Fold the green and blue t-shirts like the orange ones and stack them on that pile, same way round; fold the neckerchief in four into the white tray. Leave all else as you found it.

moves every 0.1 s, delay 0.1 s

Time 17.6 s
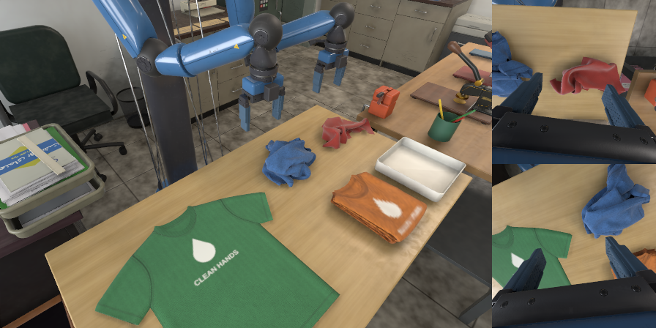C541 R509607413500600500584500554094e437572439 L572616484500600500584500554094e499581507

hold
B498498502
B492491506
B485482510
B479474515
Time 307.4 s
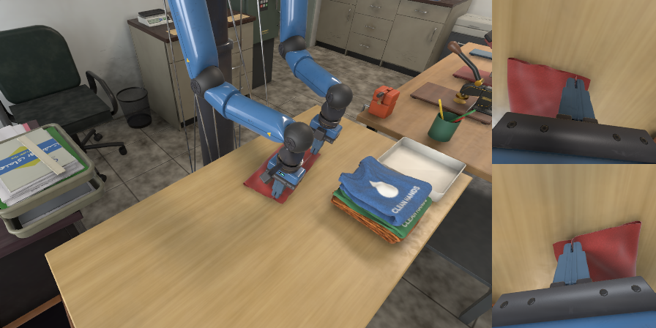C541 R522659395486598511421483559002e472590442 L561659446487599511579517441002e543592515

R505500496499500499511 L502500498500500500511
R505500496499500498519 L504500496499500499519
R509499494498500497500 L509500494498500497500
R513497491497500496524 L512497491497500496510
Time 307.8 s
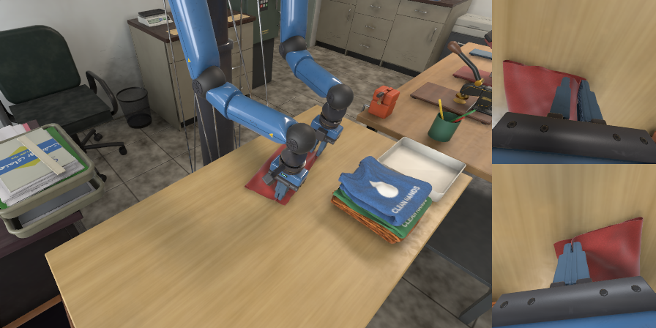C541 R526659392489599509421486559013e473590440 L563659445489599509579515440016e543592514

R512490492496500495500 L511490491495500495500
R509482493495501493515 L509482493495500493508
R506479497495503493500 L507479496495503493500
R504479500495506494500 L506479495494506495500
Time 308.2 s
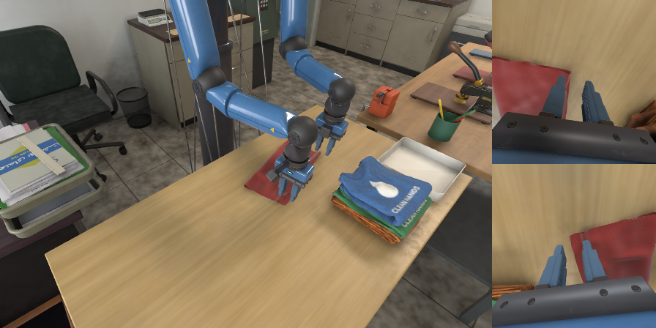C541 R530653389497600503421496561028e473590441 L567654441497600503579504439029e543592515

R506483504496511495500 L507483494495511497500
R510488507498515496500 L509487492496514499500
R515490510499516497500 L511490489497515500500
R518491514499515497504 L513491488497516499503
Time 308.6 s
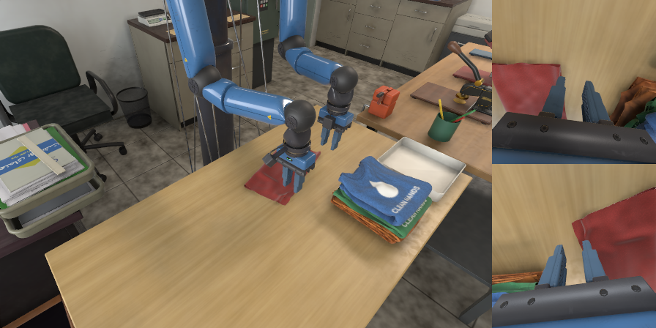C541 R534646392505600497435505576028e470591444 L571646438500600495565497424029e543592515

R521492518498515497500 L515492486497516499500
R525493521498516497500 L516493485496515500504
R529494525499516497500 L518494484496515500500
R532495527499515497500 L520494482496515499500
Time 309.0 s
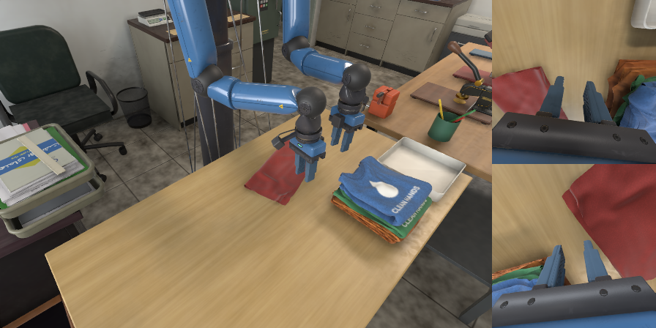C541 R544643400508599493453510588032e471591446 L577643432499600490548492412033e545591511

R533496528498514497500 L521496481497514499500
R532498527499513497500 L519498481497513500500
R527499523499511498500 L516499484497511500500
R520499518500508498505 L512499489498508499504
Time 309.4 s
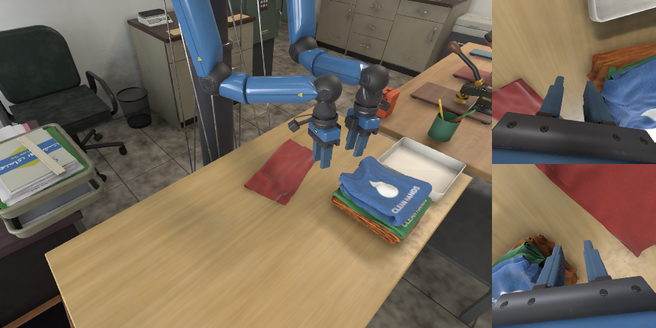C541 R558642412510599489473514595032e477590447 L586642423497599486528488405033e550589503

R510499510500504499500 L506499494
R502499503 L501499498
hold
R500500500500500499497 L500499500500500500504
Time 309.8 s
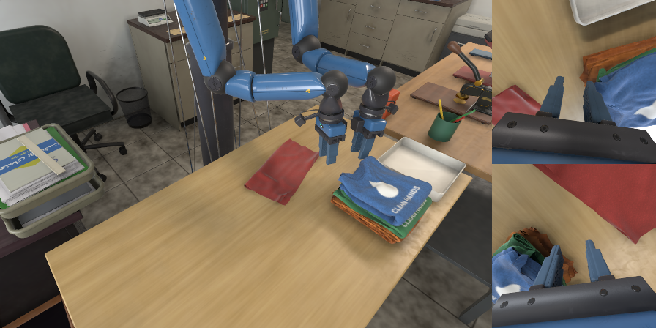C541 R562641415510599488479514597037e480589447 L588642421497599485523486404036e552588500

R500500500 L500500500500500500497
hold
hold
hold
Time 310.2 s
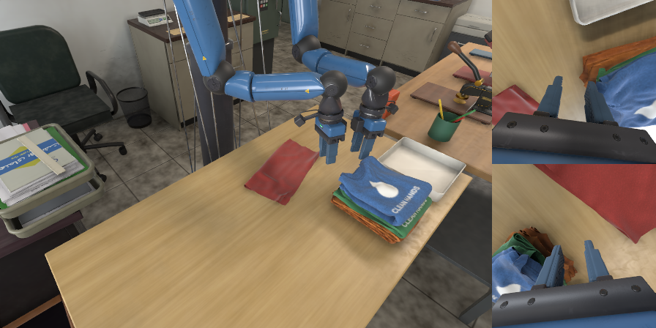C541 R562641415510599487479515597034e480589447 L588642421497599485523486404034e552588500

hold
B500501498
B499502496
B499503494
B499504492
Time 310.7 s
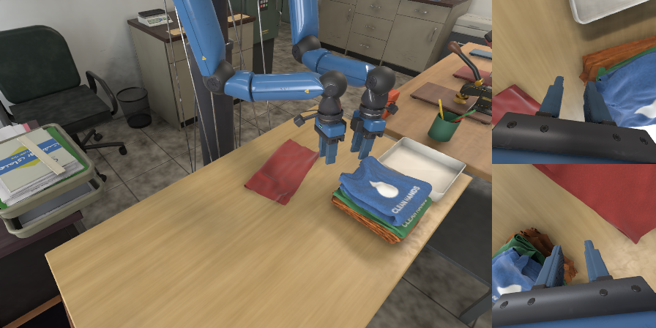C541 R562641415510599488479514597034e480589447 L588642421497599485523486404034e553588500

B498505490
B498505489
B498506488
B497507486
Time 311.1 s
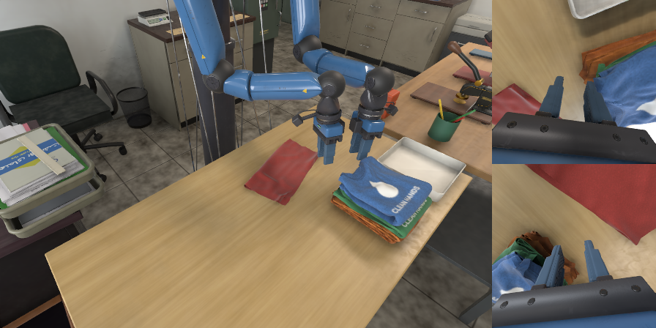C541 R560641415510599487482514597034e479589449 L587642420496599485520486403034e553588500

B497507484
B498507484
B497508484
B497508483
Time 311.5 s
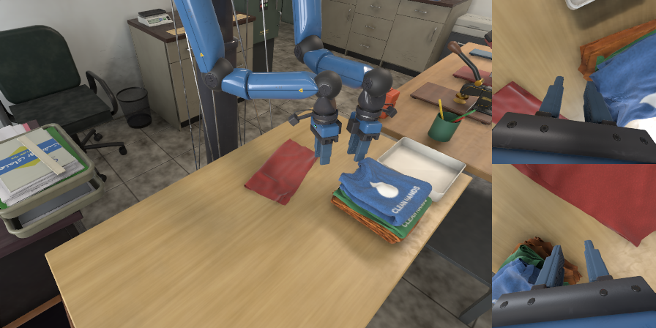C541 R557641414509599487487515598034e478589454 L584642418495599485515486402034e555588500

B497508483
B497508484
B497507484
B498507485
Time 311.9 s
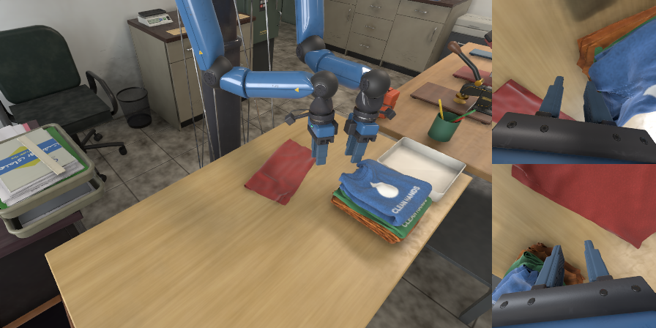C541 R555641414509599486492514599034e477589457 L581642416495599486510486401034e556588500

B498507486
B498506487
B498505488
B498505490
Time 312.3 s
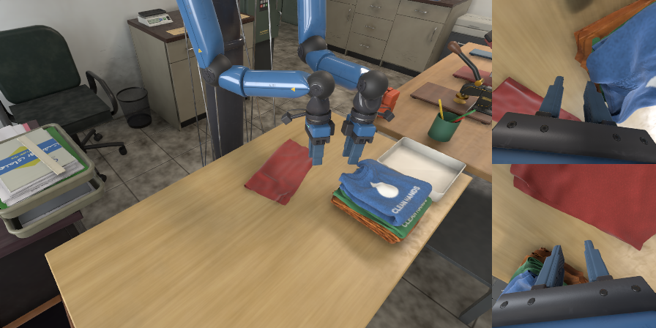C541 R552641414508599486496514599034e477589460 L579642415494599486506486401034e558588499

B498504492
B499503494
B499502495
hold
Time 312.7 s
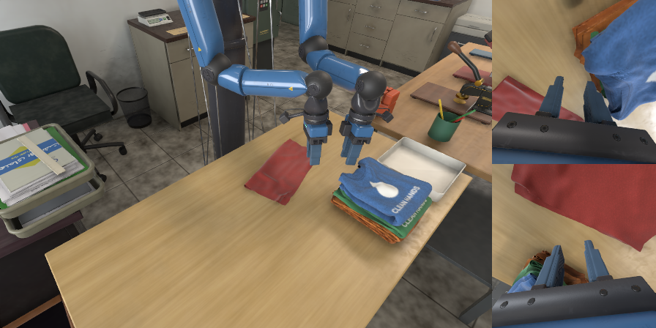C541 R551641414508599486499515599034e477589462 L577642414494599486503486401034e558588499

hold
hold
hold
hold
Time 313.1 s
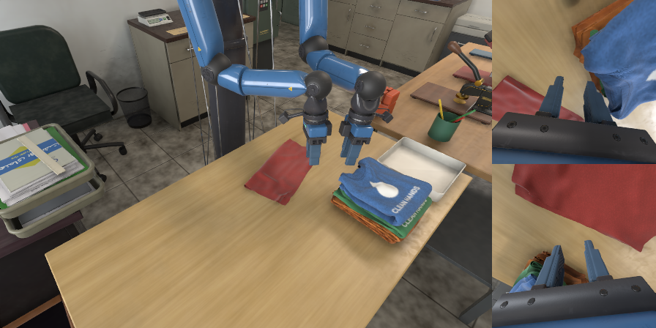C541 R550641414508599486499514599034e476589462 L577642414494599486503486401034e558588499

hold
hold
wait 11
R500501511501502500500 L500501509501502500500
R500503522501504500500 L499503518501504500500
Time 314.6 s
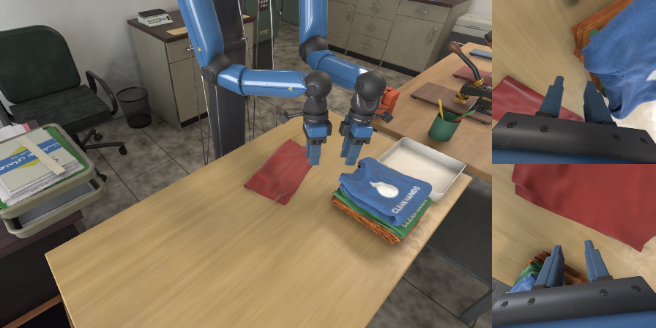C541 R550641414508599486500514599034e476589462 L577642414494599486502486401034e558588499

R499504532502506500500 L499504526501506500500
R499504538502507500500 L499504532502508500500
R499505539502507500500 L499504532503508500500
R500505535503507500500 L499504529503507500500
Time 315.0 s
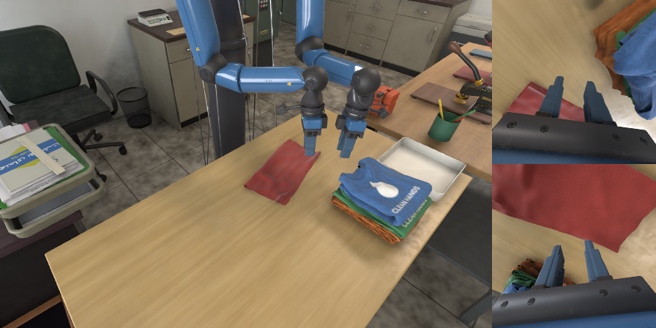C541 R550643429506599487509512599034e473590466 L577644427492599490492489401034e557590507

R500504527503505500500 L499504523502505500500
R500502519502503500500 L499504516501504500500
R500501510501502500500 L500502508
hold
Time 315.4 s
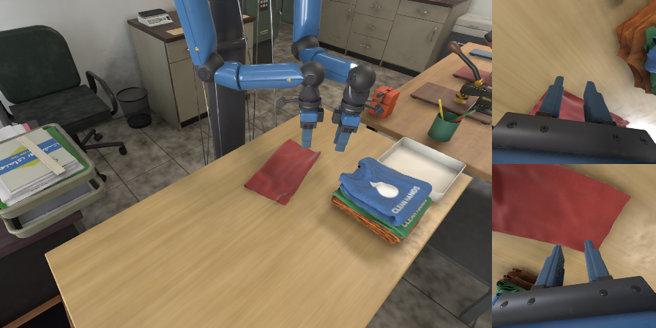C541 R550645440505599490516509598034e471591469 L576645436492599492485491402034e554592515

hold
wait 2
B500500499
B501499492
B503498479
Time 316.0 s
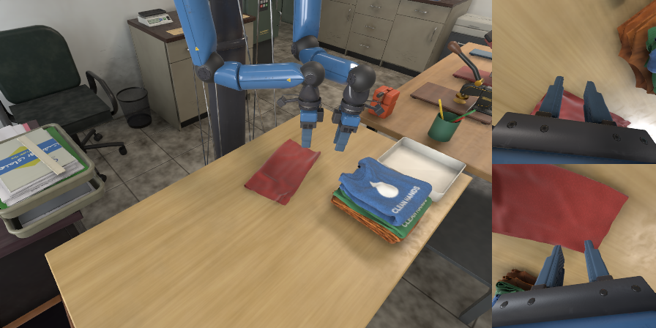C541 R550645440505599490516509598034e471591469 L576645436492599493485491402034e554592515

B505497464
B507496451
B509495441
B510494434
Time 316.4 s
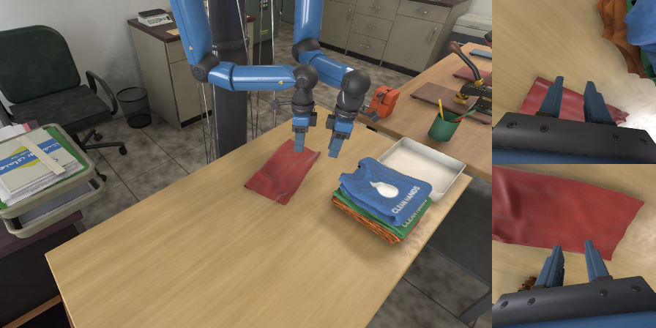C541 R542645432504599490527509596034e466591469 L568645425491599493475491404034e554592506

B510493431
B510493431
L499499501 B509494434
B508495440
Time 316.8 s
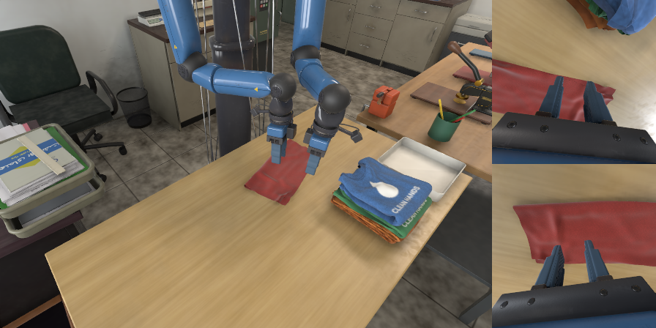C541 R522645419502599489546509588034e456591471 L546645406490599496455491411034e549592489

B507496451
B505497464
B503498478
hold
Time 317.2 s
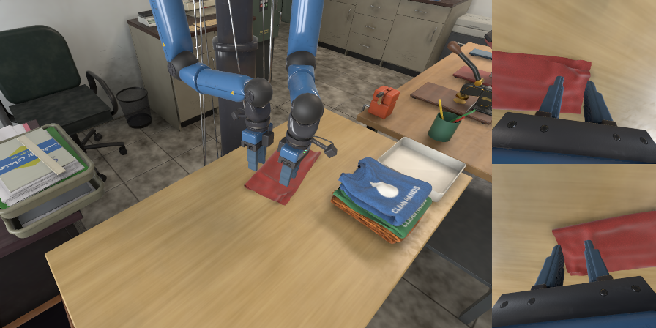C541 R506645412501599489559508580034e449591474 L528645396489599497442492419034e544592477

hold
R496508498501499499500 L497508499501499499500 B500500500
R491517494502497498500 L493517497502497498500
R489523492503496497500 L491523496502496496500
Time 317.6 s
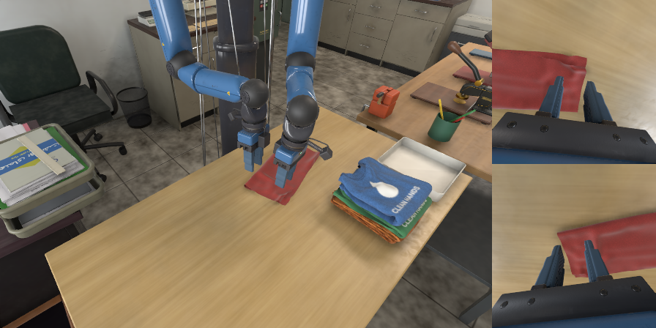C541 R504646411501599489560508580034e448591474 L526647395490599498441492419034e543591475

R489524492503495497500 L491525496503496496500
R493521495503495497500 L494522497503496497500
R498517497502497497500 L498517499502497497500
R501513498 L502513499
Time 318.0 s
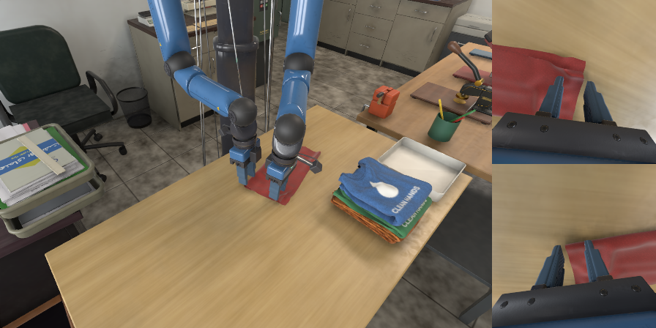C541 R500657408506600495554501584034e447591473 L522657393495600502446499416034e542591470

R503510499500499500500 L503510499
R504506499 L503506498
R503503499 L503503498
hold
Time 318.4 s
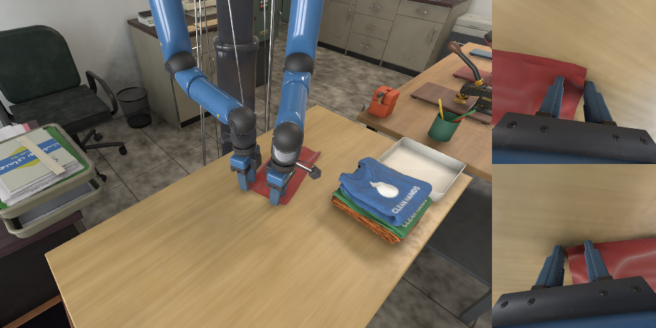C541 R501661407507600496553500585034e448591472 L523661393497600502447500415034e541590468

R501502499 L502504500
hold
hold
R501502500500500500493 L502504501500500500490
R501502501500500500486 L502504502500500500490
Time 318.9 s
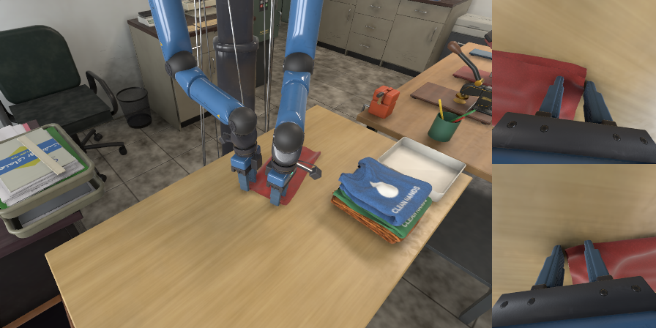C541 R501661407508600496553500585034e448591471 L523661393497600502447501415034e541590468

R502502502 L502504503500500501490
R502502503499500500482 L503504503
R501502502 L502504502500500501490
R501502502500500501493 L502504503500500500490
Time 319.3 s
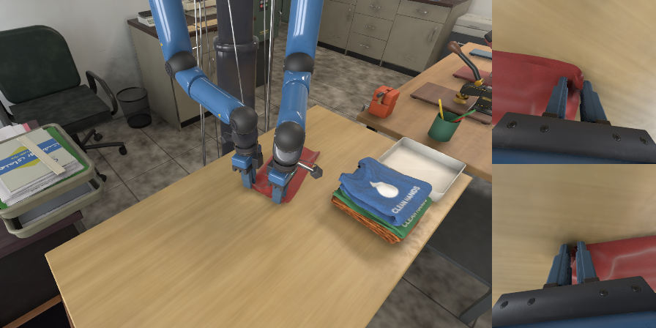C541 R502661408508600495553500585013e448591472 L524661393497600502447501415017e541590469

R501502502501500501493 L501504503500500500493
R500502502 L502504503500500501493
R500502502500501500495 L502504503
R501502503
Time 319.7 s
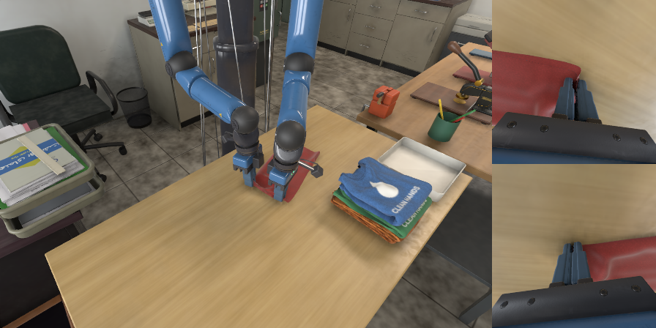C541 R503661408507600495553500585002e448591472 L525661394497600502447500415009e542591470

hold
hold
hold
R497497497498500501500 L499499498499501501500
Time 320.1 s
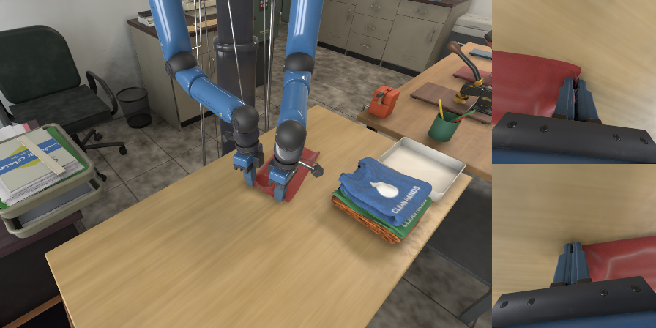C541 R503661409507600495553500585002e448591472 L525661394497600501447499415009e542591471

R494493493496502503500 L495495494496502503500
R492490488494503505500 L491491486493502504500
R489489483492503505500 L487489481492502505500
R485491479492503505500 L483490477493502506500
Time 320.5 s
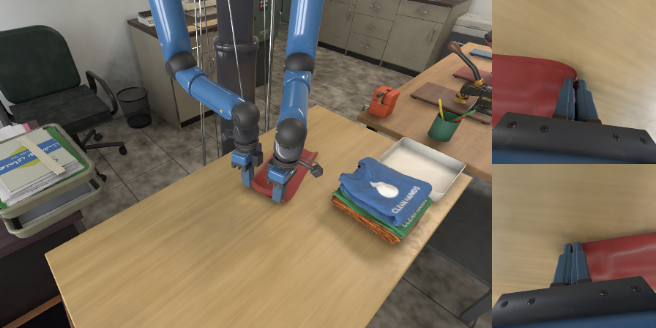C541 R499658404501599486556511582002e447591473 L521658389491599493445489417008e542591471

R482494475493503505500 L481494474494502506500
R479496471493503505500 L479496470493501505500
R478497469493502505500 L477497468493501505500
R477497469493502505500 L476497468494501505500
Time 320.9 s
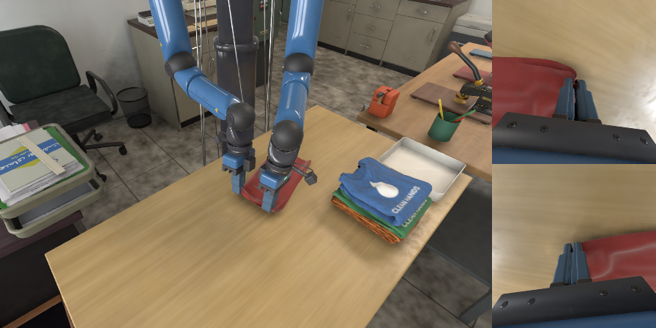C541 R492656393494597477558522579002e448591471 L513656378484597485445478419008e540590465

R477498470493502505500 L476498469494501505500
R478499471494502504500 L477498470494501505500
R478499472495502504500 L478499471494501504500
R479499473495502504500 L479499473495501503500
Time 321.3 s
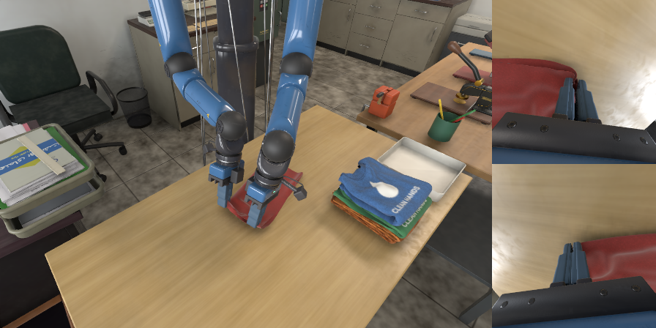C541 R481655380487594469558533575002e448590467 L502655364476594477446467423008e537586455

R481500476495501503500 L481500476496500503500
R484500481496501502500 L485500481496500503500
R489500486497501502500 L489499486497500502500
R494499493 L494499493
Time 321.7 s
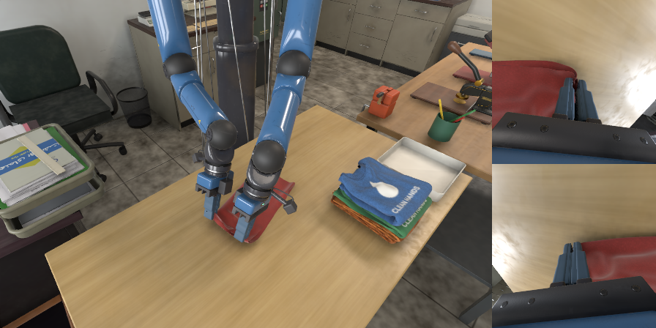C541 R473655370483591463558539571002e448589463 L495656354472592471447461425008e533582446

hold
hold
hold
hold
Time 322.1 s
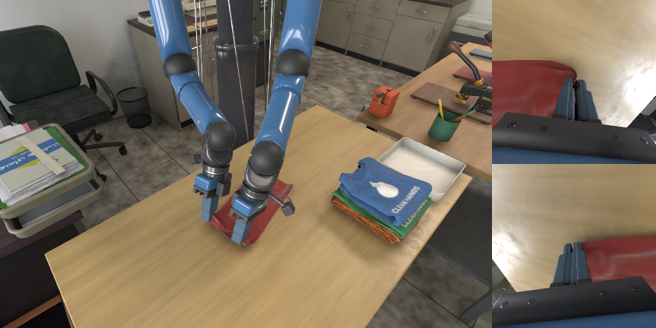C541 R473655369482591463558541571002e448589462 L494655353472591471447460425008e532580444

hold
R503492504501499499500 L502492504501500499500
R506484509503499497500 L505484509503500498500
R509478514504499496500 L509478515505500497500
R511475518504499495500 L512475518506500496500
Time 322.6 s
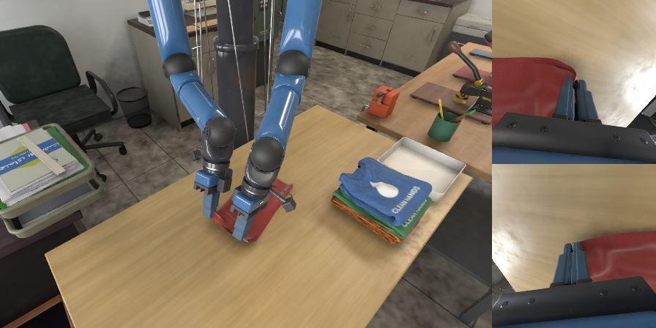C541 R474652371484592465558538572002e448589463 L495652355473592473446462425008e533582446

R513475520505499495500 L514475521506500496500
R515476521505499495500 L515477522506500496500
R517480523505499495500 L517480523506501496500
R518484525505500495500 L519483525506501496500
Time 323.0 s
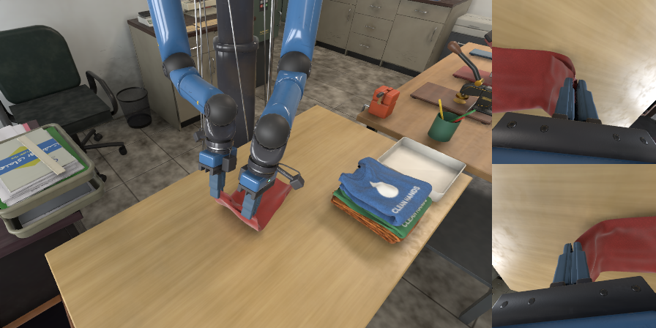C541 R480640379492595470559528575002e447590467 L501641364479596481445472422008e535585452

R519489526506500496500 L520489526505500496500
R520496528506499496500 L520496528505500496500
R521499529505499496500 L521500529506501496500
R521500529505499496500 L521501529506501496500
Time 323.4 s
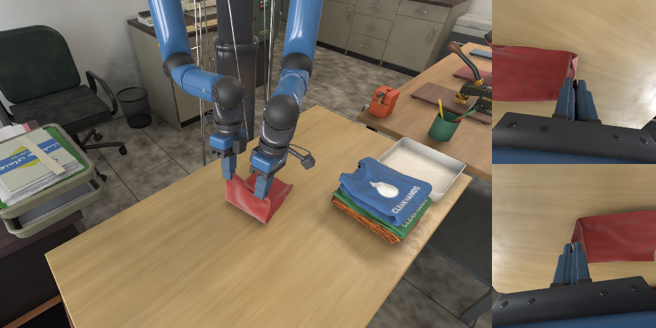C541 R488636391499598478560518578002e446591470 L509636375485598488443481420008e538588459

R521502528505499496500 L520502528505500496500
R520505527506499496500 L520505527506500496500
R518510524506499496500 L518510525506500496500
R515515521505499496500 L515515521505500496500
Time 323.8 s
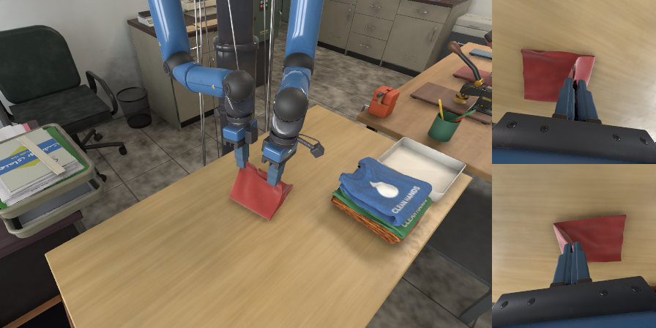C541 R497637404505599486560509580002e446591474 L519637388491599497441492419008e541590467

R512516516504500497500 L512516516504501497500
R508513512503500498500 L508513512503501498500
R504506506502500498500 L504506506502500499500
R501502502
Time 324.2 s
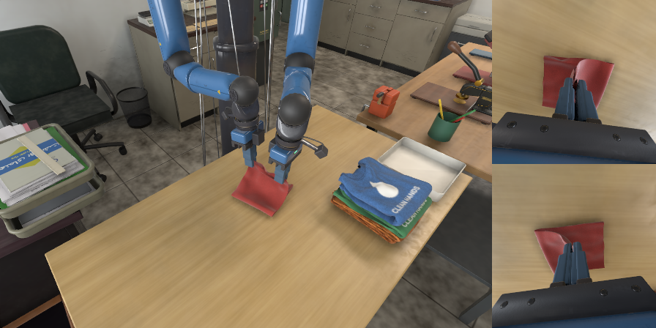C541 R503643411509599492560501580002e445591476 L524644395495600503440499420008e542591472

R500500500 L500500500
hold
hold
hold
R502505504501499499500 L502505504501500499500
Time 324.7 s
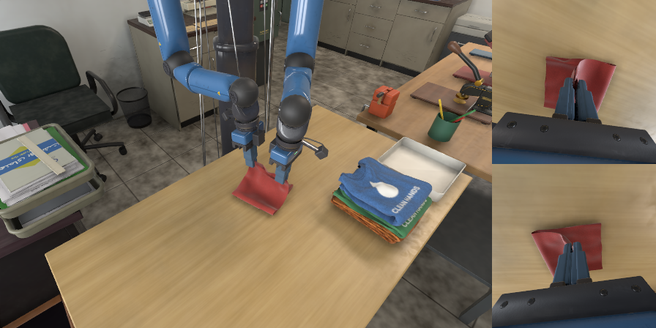C541 R503644412510599492560500580002e445592476 L524644396495600504441500419008e542591472

R504511508503499498500 L504511509502500498500
R505515511504500497500 L505515512503500497500
R506516513504500497500 L506516512504501497500
R506517511504499497500 L506517510504501497500
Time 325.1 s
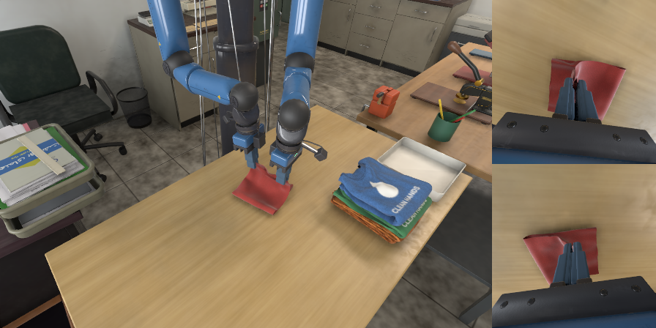C541 R505648415512599496559496581002e445592476 L526648399498600507441504419008e542591473

R505516508504499497500 L505516508504500497500
R504514506503500497500 L504515506503500498500
R503512504502500498500 L503512504502500498500
R502510503502499499500 L502509503502500498500
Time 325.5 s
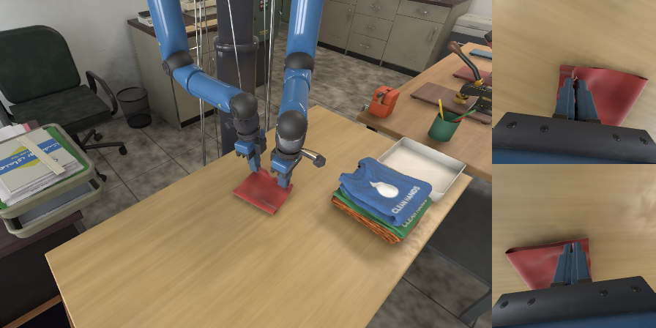C541 R507655418517599502558489581002e444592477 L528656403502599512440511420008e542591473

R502506502 L501506501
R501503501501500499500
L500501500
hold
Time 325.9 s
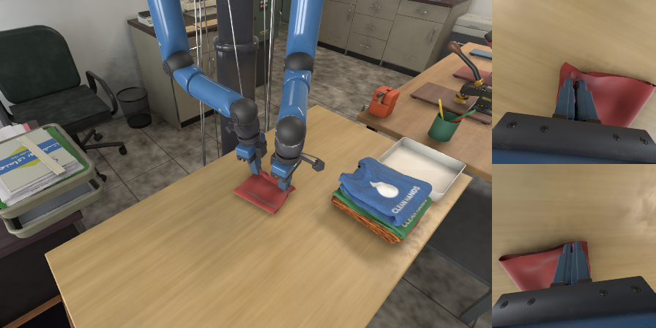C541 R508658419518598504557486581002e445592476 L529659403504599514441514421008e542591473

hold
hold
R500499500500500500515 L501499501
R501499501500500500516 L501499502501500500511
R502499503 L502499503
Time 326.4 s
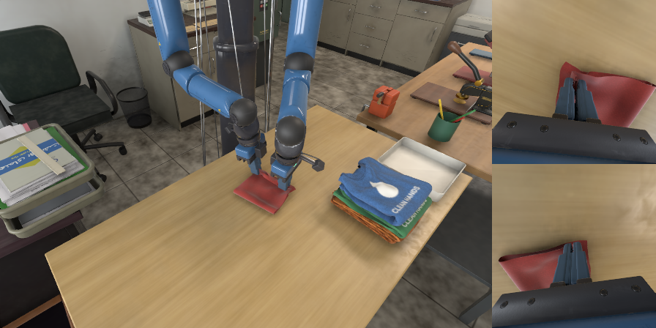C541 R508658419518598504557486581002e445592476 L529659403504599514441514421008e542591473

R503499505499500500525 L504499505499500500519
R506498510499500501500 L507498509499500501500
R509496513499500501506 L509497512499500501521
R509490511497501502500 L508490511497500502500
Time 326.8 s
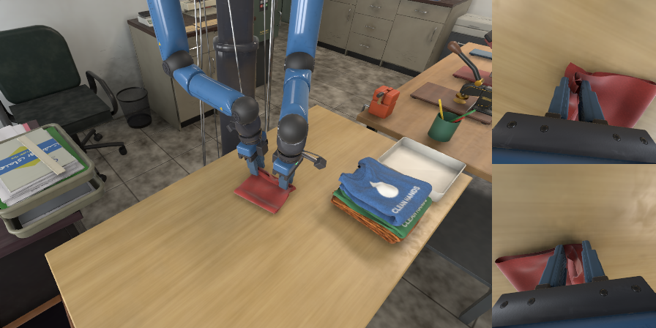C541 R510658422517598503558487581027e444592477 L531658406503599514441513421026e543592476

R505484507495501504506 L505484508494500504506
R501481502494501505500 L500482502493499505500
R497482496494501505503 L497482496494499505503
R494486492495501504500 L494486492495500504500
